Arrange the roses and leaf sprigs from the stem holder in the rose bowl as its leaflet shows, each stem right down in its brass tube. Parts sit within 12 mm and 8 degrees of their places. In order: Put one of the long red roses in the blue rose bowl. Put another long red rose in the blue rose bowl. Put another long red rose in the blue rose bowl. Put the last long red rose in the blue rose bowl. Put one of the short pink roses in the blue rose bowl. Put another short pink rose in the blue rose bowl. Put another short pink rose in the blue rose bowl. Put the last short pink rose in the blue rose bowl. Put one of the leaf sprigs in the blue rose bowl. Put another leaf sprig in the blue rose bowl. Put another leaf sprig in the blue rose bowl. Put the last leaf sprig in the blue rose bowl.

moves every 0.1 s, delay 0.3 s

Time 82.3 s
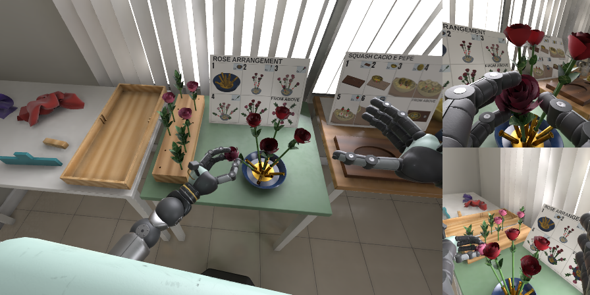C553 R571583321428507569567485573126t500425645i523574647m500574647r477574647e612617209 L505634341569492572571490430044t500533645i523495645m500471647r477488647e415631224

L502504501
L502504500
L502504500
L502504500
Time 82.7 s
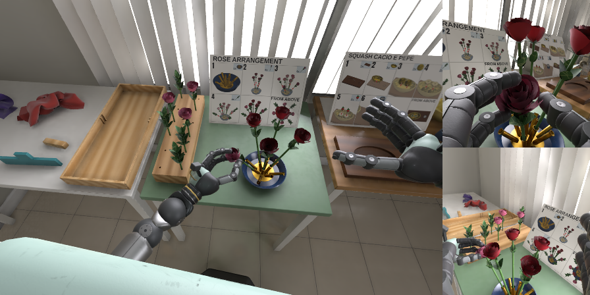C553 R571583321428507569567485573126t500425645i523574647m500574647r477574647e612617209 L506637342569492572571490430044t500533645i523495645m500471647r477488647e416632225

L502504500
L502504500
L502504500
L502504501
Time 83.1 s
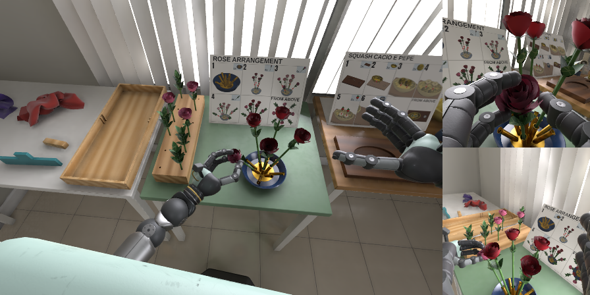C553 R571583321428507569567485573126t500425645i523574647m500574647r477574647e612617209 L507639342569492572571490430044t500533645i523495645m500471647r477488647e417632226

L502504501
L499499499
hold
hold
